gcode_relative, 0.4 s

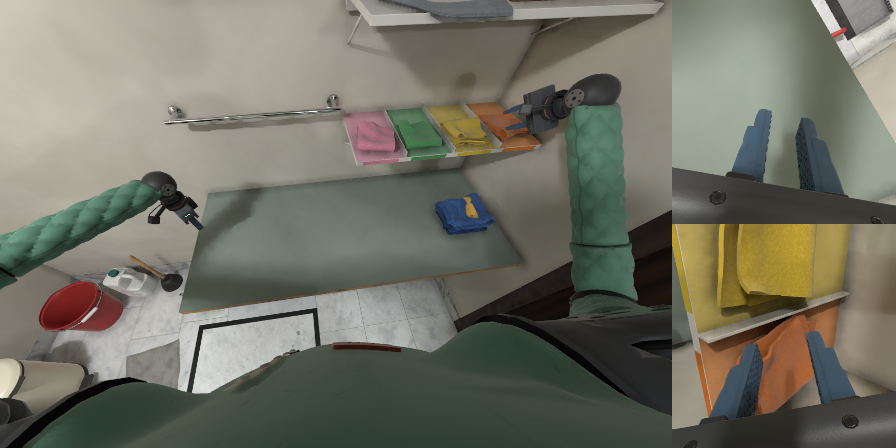R 725 -663 1213, 74 1 -68, 65 24 72, 38. L 700 439 901, 0 -5 -100, 77 64 -3, 22. Base. Head -9 54. Camera 133 -12 1603, 57 -9 -82, -15 -99 0

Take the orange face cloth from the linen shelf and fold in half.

T1 G91 G1 X43.1 Y-24.5 Z-0.1 A-9.6 B3.2 C9.9 S38.1
T2 G91 G1 X-0.1 Y-0.3 Z0.2
